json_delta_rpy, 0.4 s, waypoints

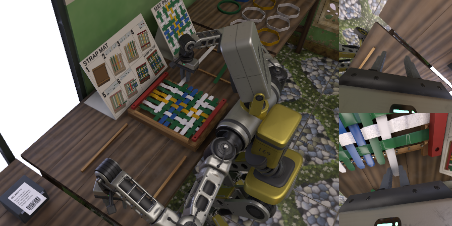R 437 -158 52, 0 0 -100, 100 3 0, 18. L 257 538 106, 0 0 -100, 88 48 0, 50. Base. Camera -202 878 1206, 38 -53 -76, -82 -58 0

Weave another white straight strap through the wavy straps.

{"right": {"position": {"x": -0.7, "y": 9.0, "z": 0.0}, "grip": 0.13}}
